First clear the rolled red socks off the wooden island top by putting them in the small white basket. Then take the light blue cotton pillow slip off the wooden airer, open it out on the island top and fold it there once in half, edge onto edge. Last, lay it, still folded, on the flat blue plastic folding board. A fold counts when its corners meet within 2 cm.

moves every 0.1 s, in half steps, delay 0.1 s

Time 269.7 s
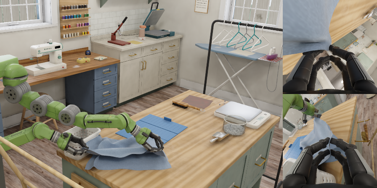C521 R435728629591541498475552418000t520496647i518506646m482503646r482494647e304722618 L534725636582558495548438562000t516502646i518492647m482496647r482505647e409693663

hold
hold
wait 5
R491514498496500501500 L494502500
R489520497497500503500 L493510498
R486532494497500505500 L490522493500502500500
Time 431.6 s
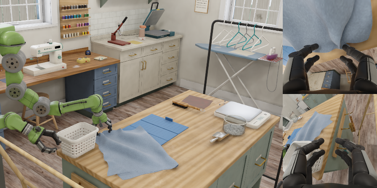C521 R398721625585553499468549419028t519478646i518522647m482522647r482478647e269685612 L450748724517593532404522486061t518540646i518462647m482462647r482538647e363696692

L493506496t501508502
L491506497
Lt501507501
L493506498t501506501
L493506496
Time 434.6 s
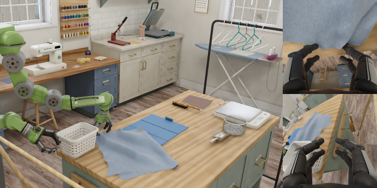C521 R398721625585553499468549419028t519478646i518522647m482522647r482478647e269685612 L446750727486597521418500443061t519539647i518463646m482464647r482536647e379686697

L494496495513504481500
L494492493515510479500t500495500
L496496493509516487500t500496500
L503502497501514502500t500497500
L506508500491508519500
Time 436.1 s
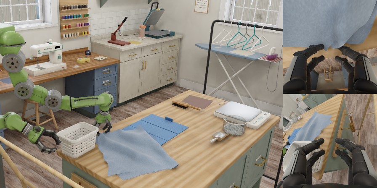C521 R398721625585553499468549419028t519478646i518522647m482522647r482478647e269685612 L447751726488597522412500452015t518519643i518488642m482488641r482511641e379686697

L501498504t500481492i500523488m500523489r500477489
L501498502t500488497i500514495m500515495r500485495
L501498502t500494499i500507499m500508499r500492499
L501498504t500489496i500513495m500514494r500486494
L503500503t500484494i500519491m500520490r500480490
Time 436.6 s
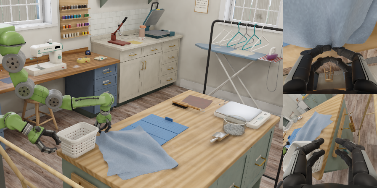C521 R398721625585553499468549419028t519478646i518522647m482522647r482478647e269685612 L448750727488597522412500452001t518512643i518496641m482494642r482506642e381685697

L503500503t500481491i500523487m500524486r500476486
L502500501t500477488i500527483m500528482r500472482
L502500501t500474485i500531479m500532478r500468478
L503500503t500472484i500532477m500534476r500467476
L503500503
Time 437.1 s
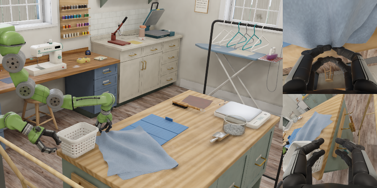C521 R398721625585553499468549419028t519478646i518522647m482522647r482478647e269685612 L449750727487597522412500452000t518512644i518496641m482495642r482505642e382684698

L503500503r500466476
Li500533476m500534475
L501500502r500466475
L503500503
hold
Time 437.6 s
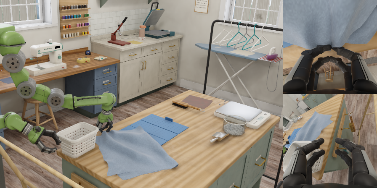C521 R398721625585553499468549419028t519478646i518522647m482522647r482478647e269685612 L450750728488597522412500452000t518511644i518496641m482495642r482505642e383684698

hold
hold
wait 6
L498492501
L498484499
L499474498t500474485i500531479m500532478r500468478
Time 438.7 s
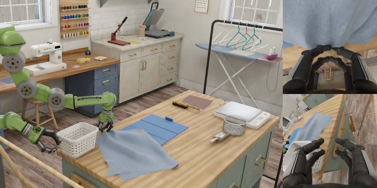C521 R398721625585553499468549419028t519478646i518522647m482522647r482478647e269685612 L451750728488597522412500452000t518511644i518496641m482495642r482505642e383683698

L501464496t500480490i500524486m500525485r500475485
L498458494t500486494i500516492m500517491r500483491
L498454492t500488496i500513495m500514494r500487494
L499450488t500488495r500486493
L501442483i500514494m500515493r500485493
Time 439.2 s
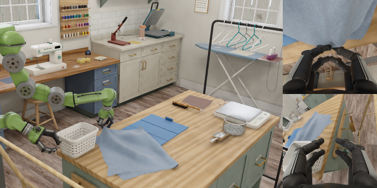C521 R398721625585553499468549419028t519478646i518522647m482522647r482478647e269685612 L451740727488597522412500452000t518512645i518496643m482494643r482505643e383680697

L499442482t500485493i500517491m500518491r500482491
L499442482t500482491i500522488m500522487r500478487
L497452484t500478489i500526485m500526484r500474484
L499464488t500475486i500529481m500530480r500470480
L498480494t500480490i500523487m500523486r500477486
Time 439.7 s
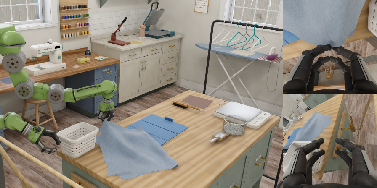C521 R398721625585553499468549419028t519478646i518522647m482522647r482478647e269685612 L452727723488597523412500452000t518512646i518496643m482495644r482505643e384675696

Lt500486494i500515493m500516492r500484492
hold
hold
Li500516492
Lt500485493m500517491
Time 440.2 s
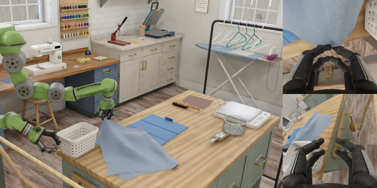C521 R398721625585553499468549419028t519478646i518522647m482522647r482478647e269685612 L452725722488597522412500452000t518512646i518496643m482495644r482505644e384674696

Lr500483491
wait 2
L493498492499498502500
L488496481495496506500
L482496468494494508500
L477496457491494511500
Re502498499 L476498455491494511500e503488491
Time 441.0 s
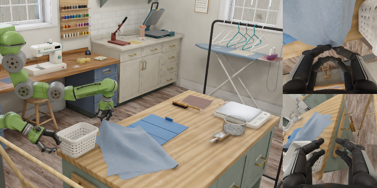C521 R398721625585553499468549419028t519478646i518522647m482522647r482478647e269685612 L449725716482597518414493449000t518512646i518496643m482495644r482505644e384671694

L478502461491492511500t500483492i500519490m500519490r500481490e504488493
Re502502499 L483516470494494508500t500480490i500523487m500524486r500476486e503488495
L488528481t500485493i500517492m500517491r500483491e499498496
L490540488498500501500
L491542492
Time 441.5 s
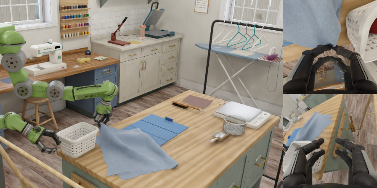C521 R398721625585553499468549419028t519478646i518522647m482522647r482478647e269685612 L445731709475596513417486446000t518512646i518496644m482495644r482505644e384671693

L493538492
L493532492
L494518495
L496506499
hold
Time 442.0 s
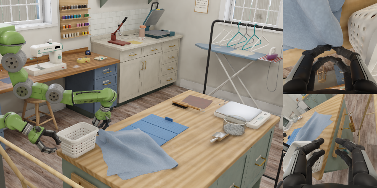C521 R398721625585553499468549419028t519478646i518522647m482522647r482478647e269685612 L445738708476596513417486447000t518512646i518496644m482495644r482505644e383675692

L498498499
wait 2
L487500504
L478504509
L469506515
L468506518
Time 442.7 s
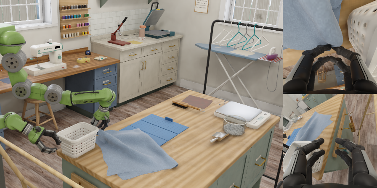C521 R398721625585553499468549419028t519478646i518522647m482522647r482478647e269685612 L441739709476596513417486447000t518512646i518496644m482495644r482505644e380676693

L467506516
L467508514
L467508516
L469508515501500502500
L478512511
